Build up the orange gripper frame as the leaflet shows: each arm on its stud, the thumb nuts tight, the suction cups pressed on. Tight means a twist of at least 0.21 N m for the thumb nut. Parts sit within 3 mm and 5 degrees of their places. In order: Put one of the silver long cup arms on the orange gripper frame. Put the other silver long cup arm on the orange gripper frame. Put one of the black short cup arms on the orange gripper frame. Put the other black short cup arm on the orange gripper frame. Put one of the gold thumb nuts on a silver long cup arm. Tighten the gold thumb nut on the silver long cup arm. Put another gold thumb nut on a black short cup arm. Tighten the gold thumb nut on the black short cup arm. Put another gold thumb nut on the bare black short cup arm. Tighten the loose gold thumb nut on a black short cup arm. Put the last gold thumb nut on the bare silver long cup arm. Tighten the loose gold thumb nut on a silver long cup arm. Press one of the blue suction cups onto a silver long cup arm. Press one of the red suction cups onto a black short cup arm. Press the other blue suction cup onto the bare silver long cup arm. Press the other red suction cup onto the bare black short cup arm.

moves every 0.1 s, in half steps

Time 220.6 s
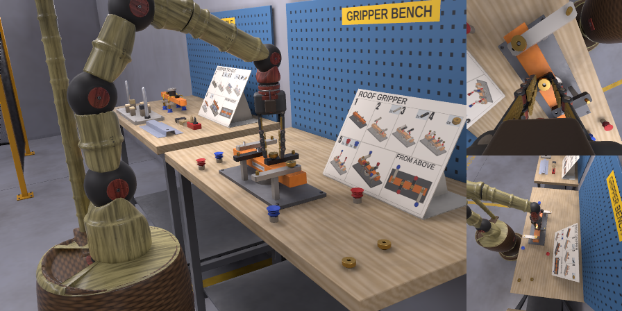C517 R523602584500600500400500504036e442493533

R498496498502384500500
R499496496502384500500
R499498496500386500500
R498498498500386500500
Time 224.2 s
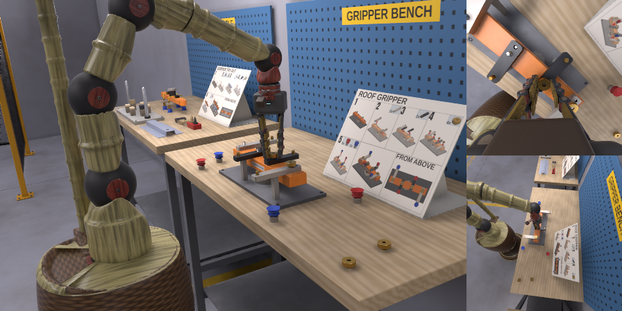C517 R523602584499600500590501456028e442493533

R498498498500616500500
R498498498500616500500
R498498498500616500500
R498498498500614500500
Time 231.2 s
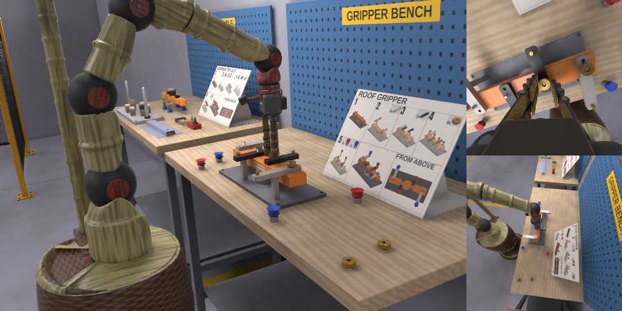C517 R523603584499600500502500400028e442493533

R500496498500614500500
R500496498500614498500
R500496498500616498500
R500496498500616500500
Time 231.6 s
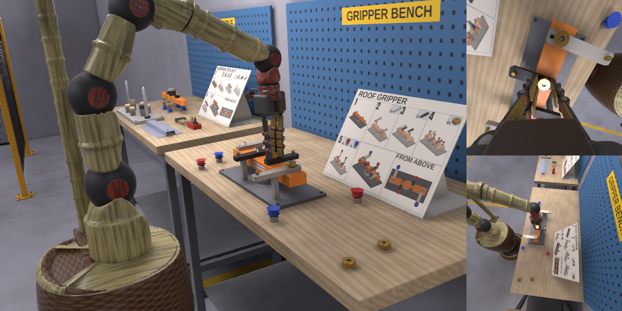C517 R523603584499600500425500434028e442493534

R501496496500614500500
R501496496500614500500
R501496496500616500500
R499496496500616498500
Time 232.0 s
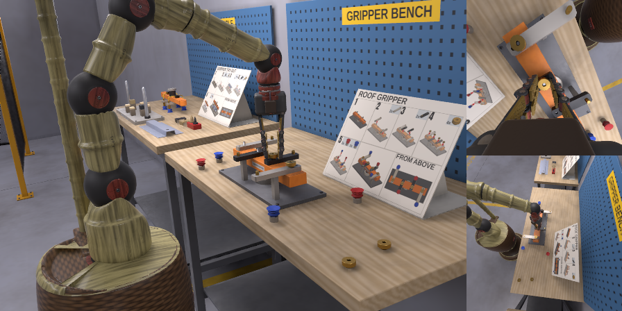C517 R523603584499600500400499504028e442493534

R499496496500614500500
R499496496500608500510
R499496496500572500508
R499496496500532500500
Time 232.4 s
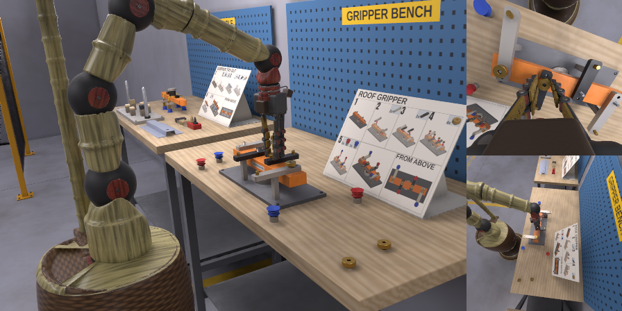C517 R523603584499600501430499572031e442493533

R498496498500510500500
R498498498
hold
R498498498500500500500
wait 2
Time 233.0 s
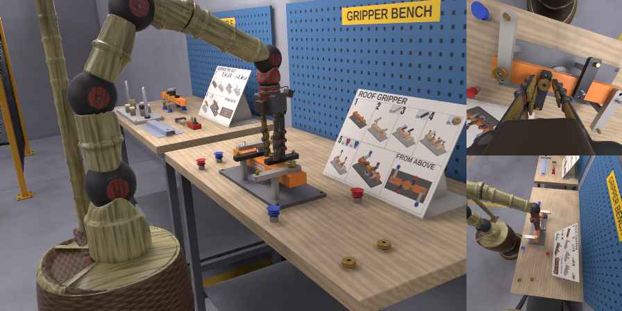C517 R523603584499600501432499573036e442493533

R500496500500452500500
R502496502500404500500
R500498502500386500500
R498498500500384500500
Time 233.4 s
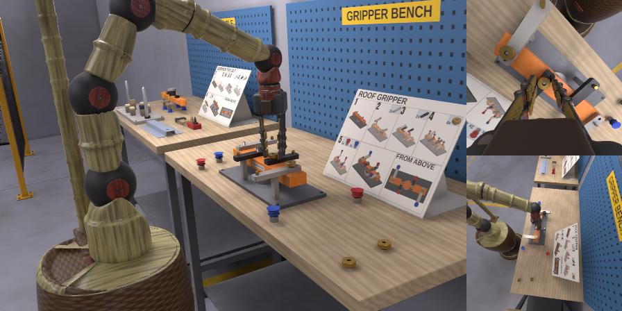C517 R523603585499600500407499535036e442493534

R496496497500384500500
R495496495502386500500
R495496495502386500500
R497496495500386500500
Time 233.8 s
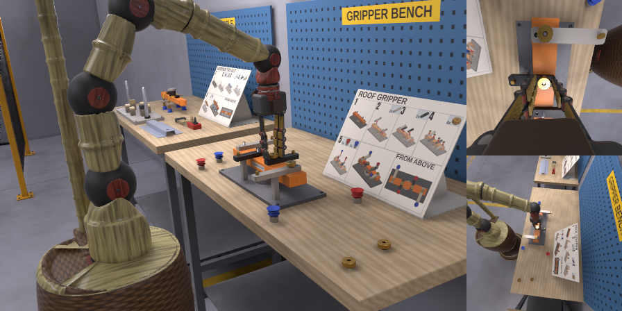C517 R522603585499600501419500442036e442493533

R499498496500384500500
R499498496500384500500
R499496494500386500500
R499496494500386500500
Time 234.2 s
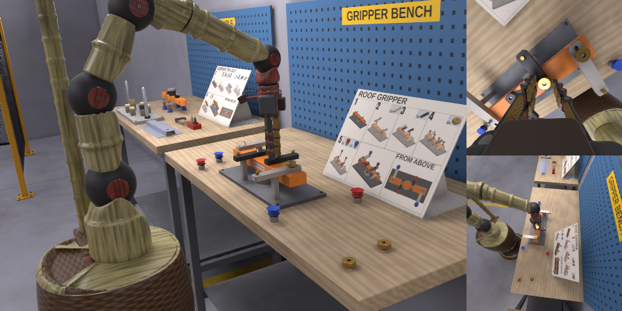C517 R522603584499600500492500400036e441493533

R499496494500386500500
R499498494500386500500
R501498494500384500500
R501496496500384500500
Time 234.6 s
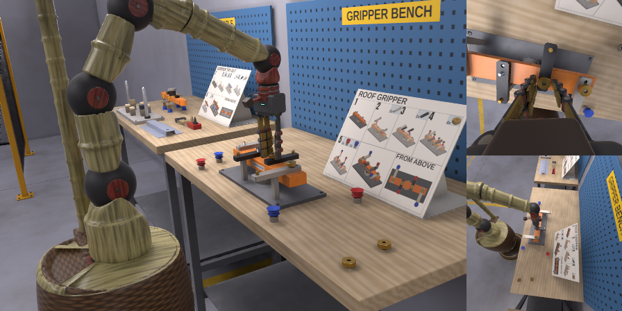C517 R522603584499600500572500430036e441493533

R503496496500386500500
R503496496500386500500
R503498496500386500500
R500498498500384500500
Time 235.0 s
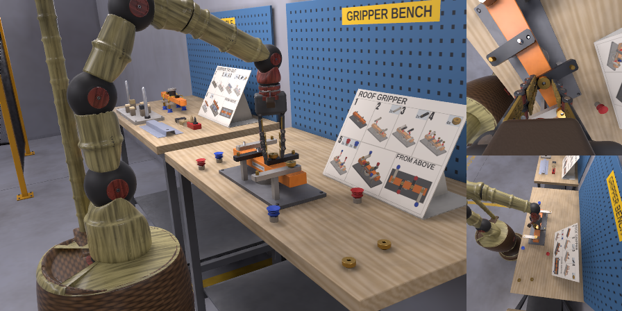C517 R523603583499600500600501510036e442493533

R500496498502384500500
R502496500502386500500
R502496500500386500500
R500498500500392498478
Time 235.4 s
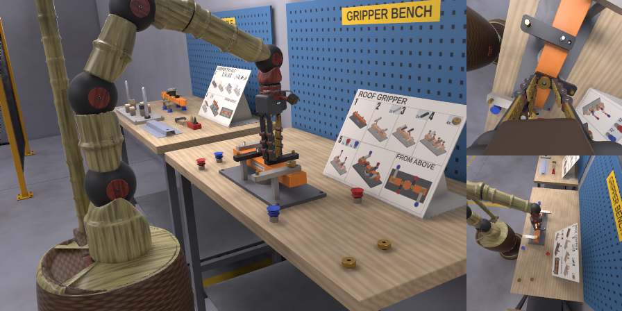C517 R524603584499600500565500576036e442493534

R500496500500428498500
R498496498500468500500
R498496498500490500500
hold
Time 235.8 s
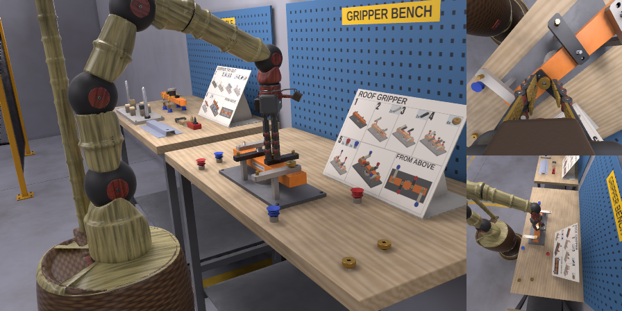C517 R524603584500600500525500597033e442493534

hold
hold
hold
hold
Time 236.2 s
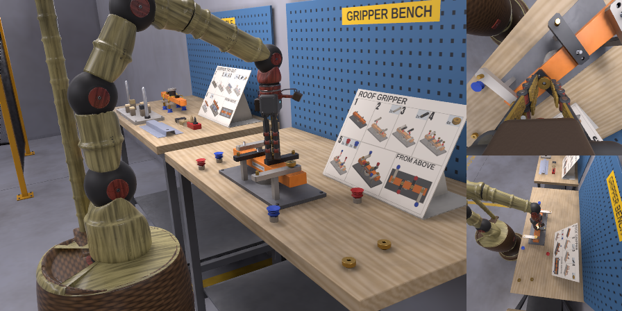C517 R524603584500600500525500597029e442493534

R499498496502548500500
R497498493502598500500
R497498495500614500500
R497498495500614500500
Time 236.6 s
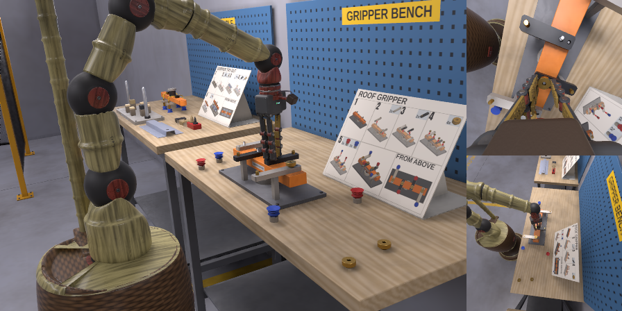C517 R524603584500600500574500567029e442493533

R497498495500616500500
R497498495500616500500
R496498497500614500500
R496498497500614500500
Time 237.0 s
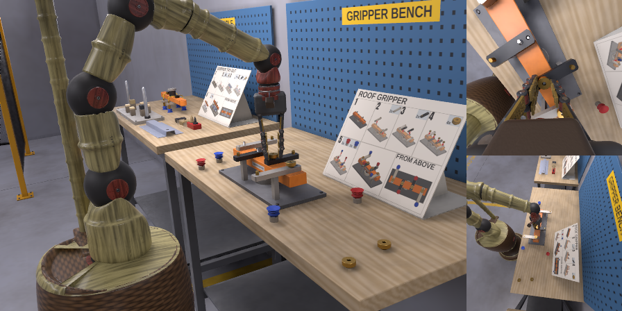C517 R523603584500600500599500487029e441493533

R496498497500616500500
R496498499500616500500
R496498499500616500500
R498498500500616500500
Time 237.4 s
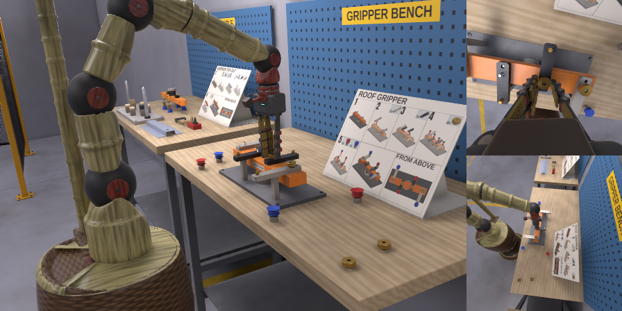C517 R522603584499600500553500415029e441493533

R498498500500616500500
R498498500500616500500
R500498500500614500500
R500498500500614498500
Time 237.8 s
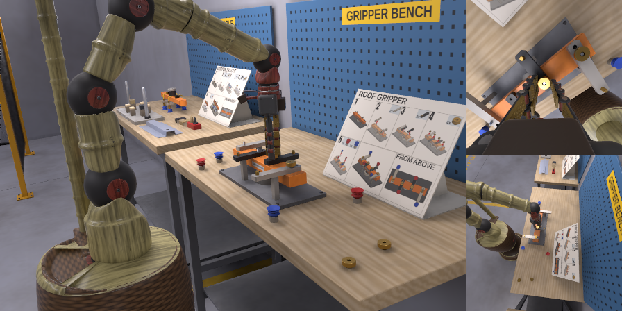C517 R522603585499600500469500405029e442493533

R500498500500616498500
R500498498500616500500
R502498498502616500500
R502498498500616500500
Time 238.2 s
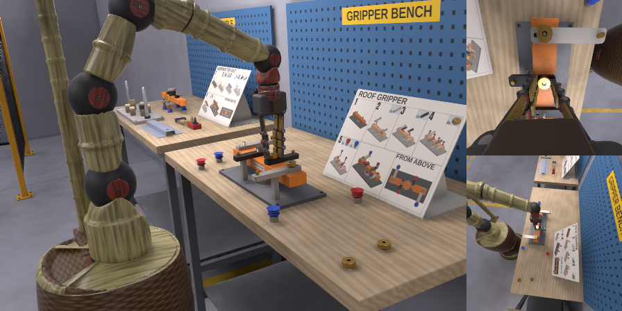C517 R523603585499600500407499462029e442493534

R502498500500616500500
R502498500500610500500
R500498498500576498500
R502496500503534496500
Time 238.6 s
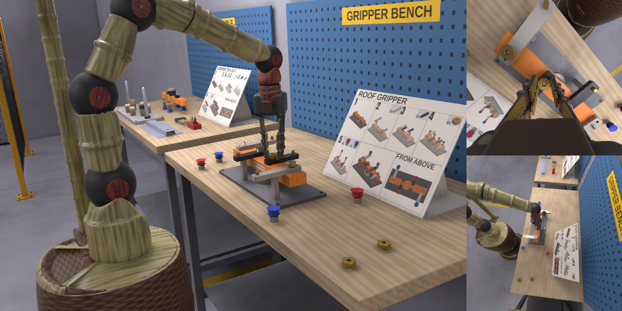C517 R523603585499600500406499535028e442493534

R500496500502512498500
hold
R500496498
hold
R500496498500500500514
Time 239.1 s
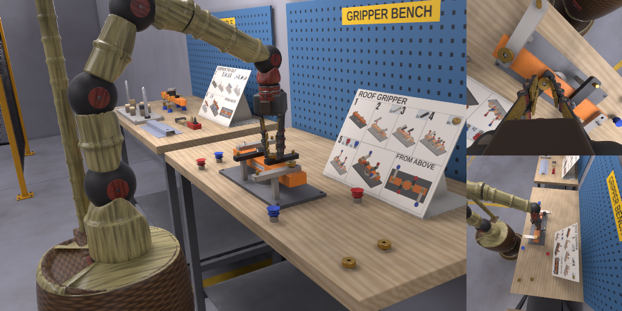C517 R523603585500600500408499539028e442493534

hold
hold
hold
hold
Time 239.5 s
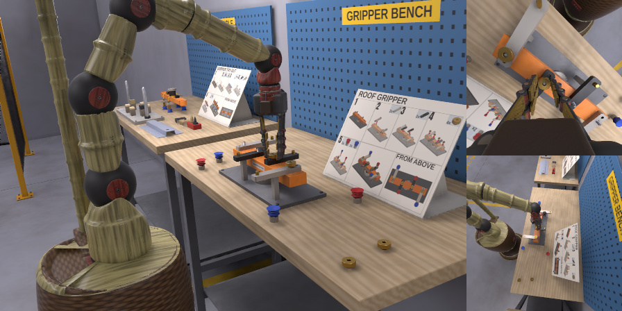C517 R523603585499600500408500539033e442493534

hold
hold
hold
R498494498
R498482498
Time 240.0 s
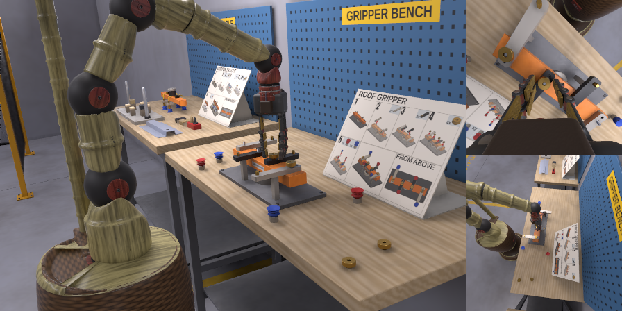C517 R523603585499600500408499539042e442493534

R501464494500498498500
R513446474503490494500
R525438448506480487500
R539450417508472475500
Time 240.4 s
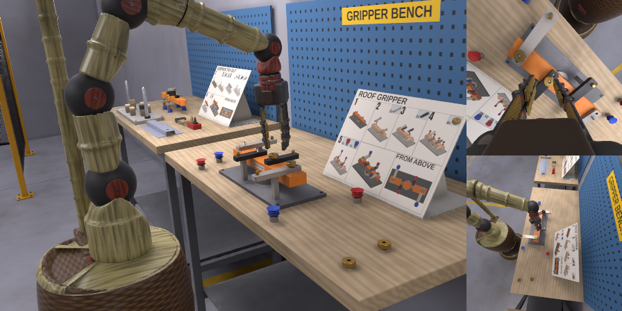C517 R525595582503600502406502535042e437491529

R550470399509466463500
R555486392504462456500
R556498390495458457500
R556506388484454465500
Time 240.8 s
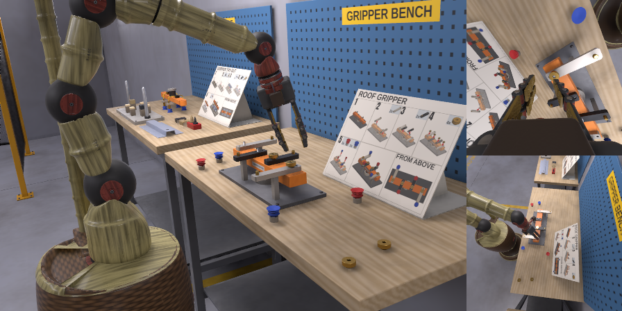C517 R538590557531594512405531505042e423489520

R556512388474452475500
R556516390468452484500
R554520390465450490500
R552524389463448493500
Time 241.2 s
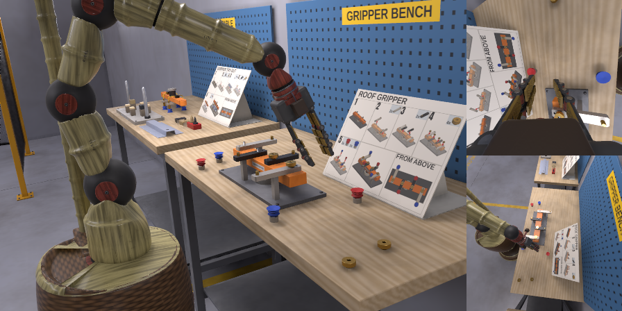C517 R550593534540591507416540463042e427490519

R550526389462448495500
R551530391465448502500
R550534391468448511500
R549540393473448526500
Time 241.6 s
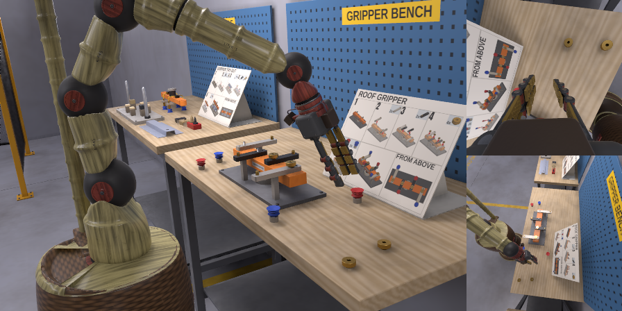C517 R561600510537593500438525425042e441493516

R547544396479450539500
R545548402488454543500
R540548412495460540500
R529544430497470528500
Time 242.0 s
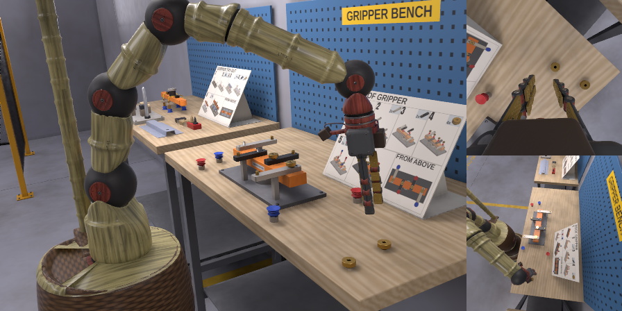C517 R572609489508600500465503406042e470503507

R519538449499478518500
R510526467499486508500
R507518483500492502500
R503506492
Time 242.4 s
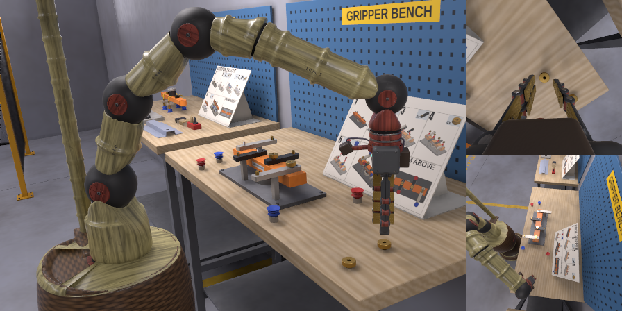C517 R575616480500600501476501403042e480510502

hold
hold
hold
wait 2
R495496503
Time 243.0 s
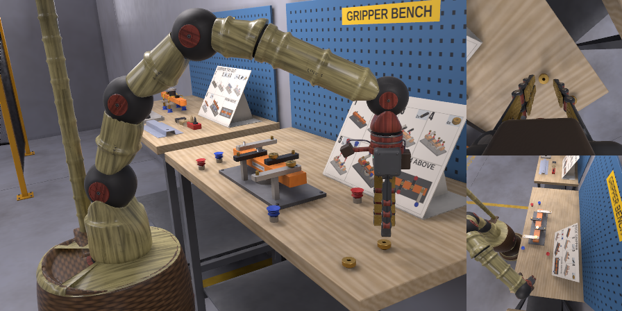C517 R576617480500600501477501403042e480510502

R495496505
hold
R498496502
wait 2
R498504502
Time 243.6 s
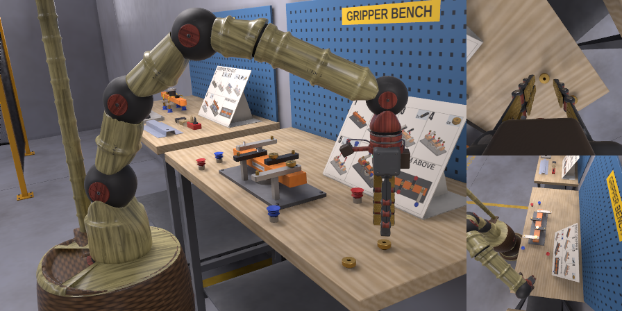C517 R575617481500600501477501403042e480510502

R498512502
R496524501
R496532499500498500500
R498532500
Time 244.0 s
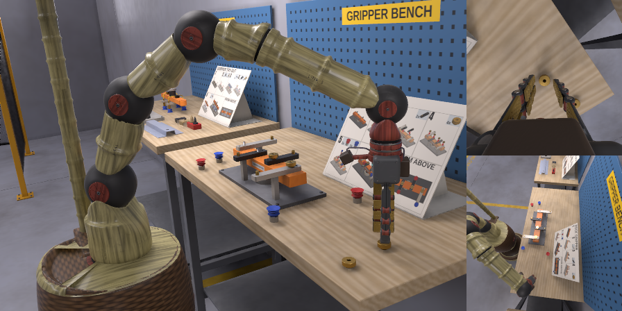C517 R575622481500600501477501403042e482512502

R498524502
R498514502
R496508501
hold
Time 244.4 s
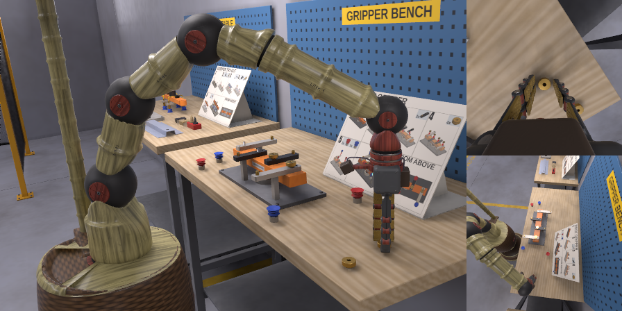C517 R575627481500600501477501403042e483513502

R498498500
R498496500498500500472
hold
hold
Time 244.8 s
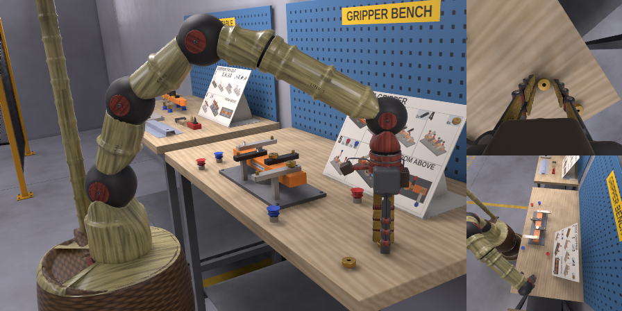C517 R575627480500600500477500403042e483513502

R498496502
hold
hold
hold
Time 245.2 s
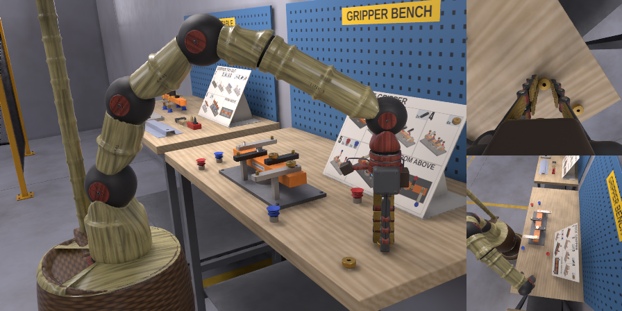C517 R575627481500600500477500403028e483513502

hold
hold
R498490502
R498484502
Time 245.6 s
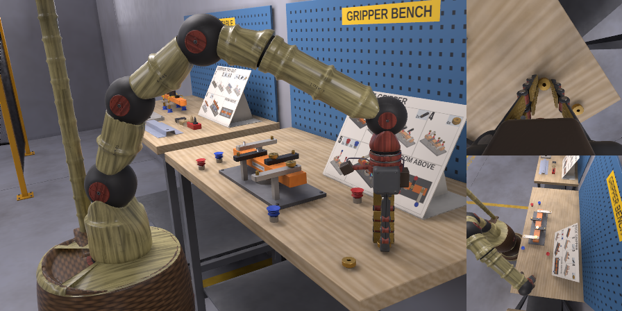C517 R575627481500600500477500403028e483513502

R498470500
R498460500
R498450500
R498448502
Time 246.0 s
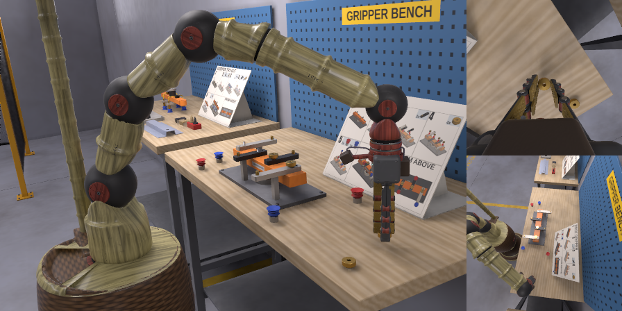C517 R575620481500600500477500403028e481511502

R498456502
R496472501
R498486500
R498492500
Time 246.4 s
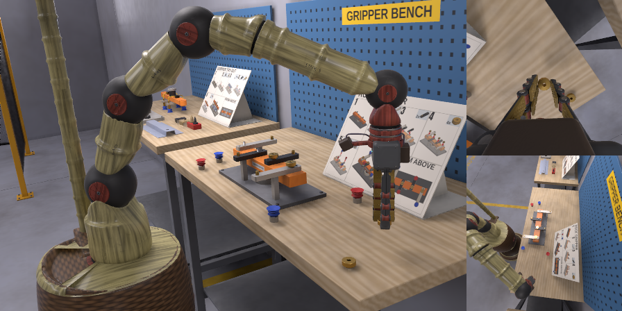C517 R575613481500600500477500403028e479509503

hold
hold
R491488515500492500500
R482476531500480500500
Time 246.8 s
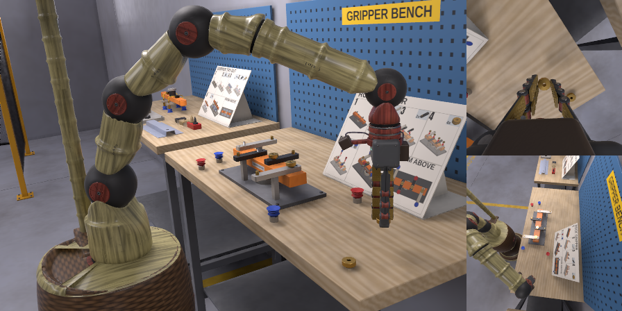C517 R575612482500600500482500402028e479509503

R470462558500462498500
R457454582500444500500
R448452599500428500500
R445456606502416502500
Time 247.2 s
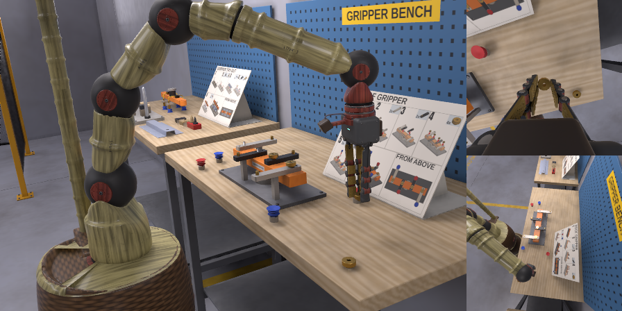C517 R565603501501600500527500404028e468501511

R445460608502408502500
R445466608502402502500
R444470610502398502500
R445472608502396502500
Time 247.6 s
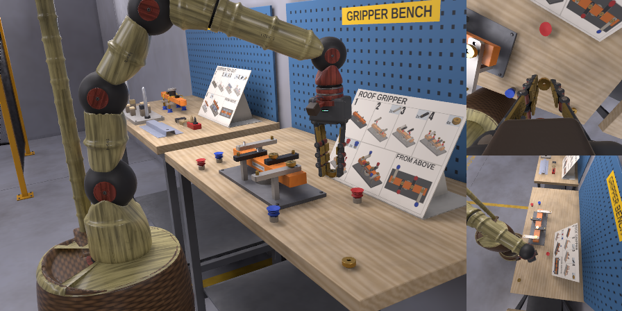C517 R554597524500600500586500448028e456495519

R445476606502396502500
R448480603502396500500
R448482603502396500500
R448484601502396502500
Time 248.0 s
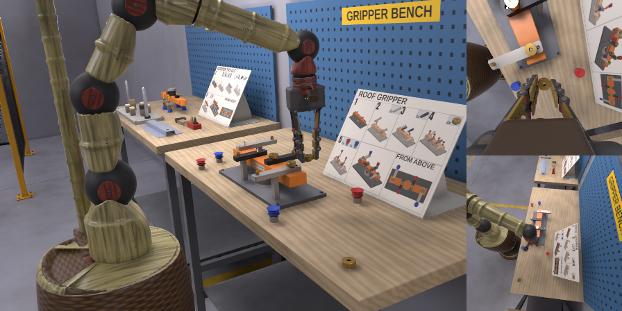C517 R542593547500600500597500524028e446492524

R450486601502396502500
R450490603502396502500
R447492604502396500500
R445494604502396500500
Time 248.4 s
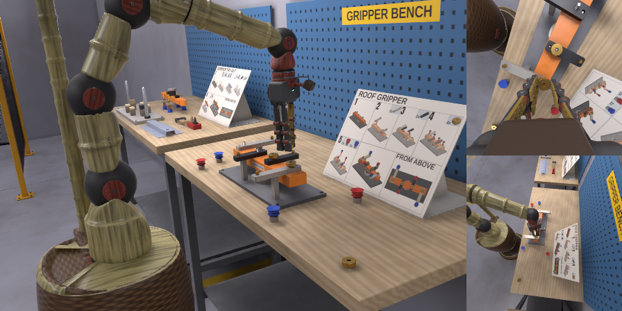C517 R531592569500600499552500586028e441491528

R445496608502398502500
R444502610502400502500
R447508608502406502500
R448510601504414503500
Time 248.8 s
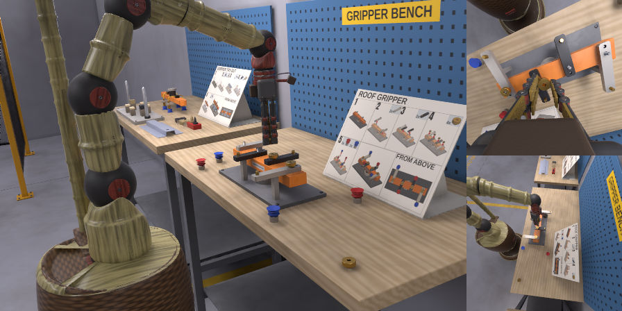C517 R519593593500600499481501598028e439492534

R455512583504432503500
R464514565502450500500
R476512545502466500500
R487506526502480500500
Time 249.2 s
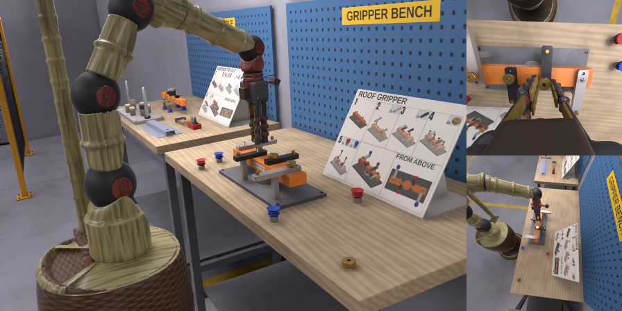C517 R513596606500600499450501587028e440493539

R496502510502490500500
R498498502
R498496498502500500500
hold
